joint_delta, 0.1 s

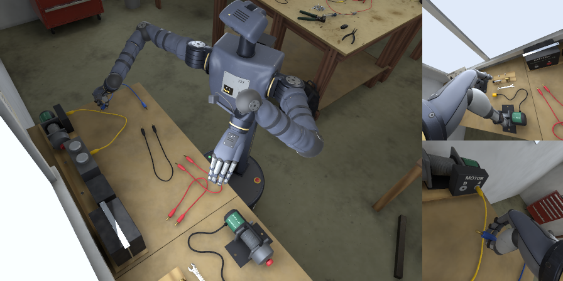R joints 102 101 -119 109 -135 80 -77, 350 -622 93, 0 1 -100, 10 -99 -1, 11, tips 15 31 124, 24 56 125, 6 58 125, -10 42 56, -22 42 51. L joints 100 31 -55 88 65 -107 45, 586 170 462, 0 0 -100, -100 0 0, 96, tips 15 12 123, 21 -106 124, 4 -106 125, -13 -107 122, -28 -104 102. Torso joints 754. Base. Camera 1071 362 1248, -55 -27 -79, -49 87 5

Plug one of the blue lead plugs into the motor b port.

R496454497445537533554489t502515495i498493498m500493497r500500500l500500500 B500500500
